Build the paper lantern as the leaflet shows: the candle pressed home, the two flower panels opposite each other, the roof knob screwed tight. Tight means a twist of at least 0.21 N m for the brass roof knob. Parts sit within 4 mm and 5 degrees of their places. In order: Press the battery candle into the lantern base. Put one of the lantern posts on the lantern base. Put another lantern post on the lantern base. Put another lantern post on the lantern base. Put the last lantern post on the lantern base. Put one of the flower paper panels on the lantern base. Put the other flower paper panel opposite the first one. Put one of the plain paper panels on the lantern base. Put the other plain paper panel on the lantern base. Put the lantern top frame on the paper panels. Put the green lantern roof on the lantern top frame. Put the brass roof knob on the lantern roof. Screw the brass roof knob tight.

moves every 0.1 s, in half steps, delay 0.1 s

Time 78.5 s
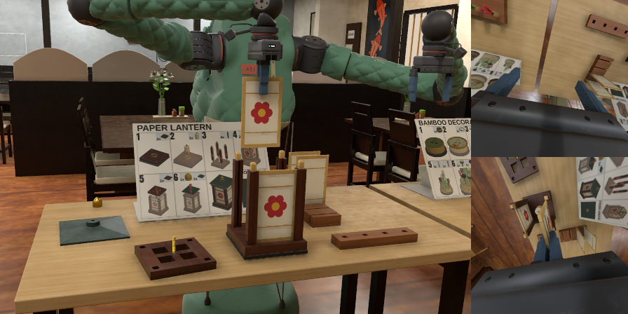C512 R516518544500600500473500596004e397461590 L646525598500600501404500472110e704520699

hold
R497498502
hold
hold
R497498502
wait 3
R498506504
R498516504
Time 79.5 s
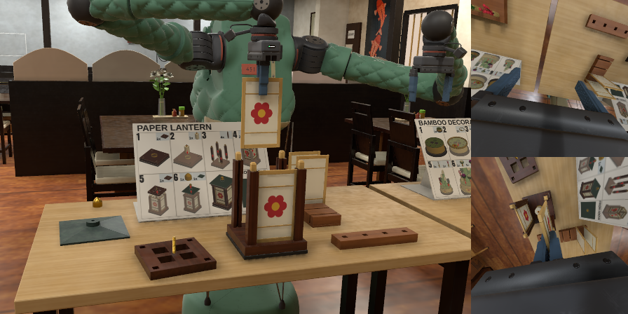C512 R516519545500600500473500596004e397461590 L646525598500600501404500472110e704520699

R500522503
R498524501
R498518501
R497514502
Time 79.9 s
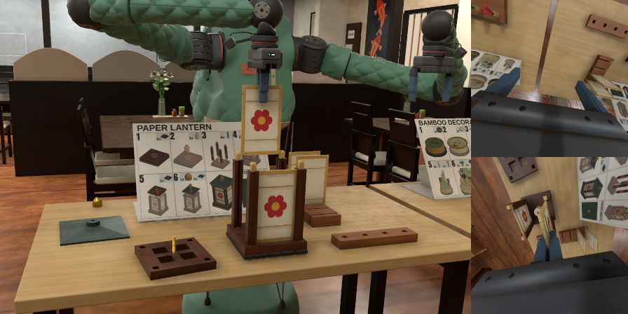C512 R516524545500600501473500596004e397463589 L646525598500600501404500472110e704520699

R497512502
R498512501
R498508501
R498506501
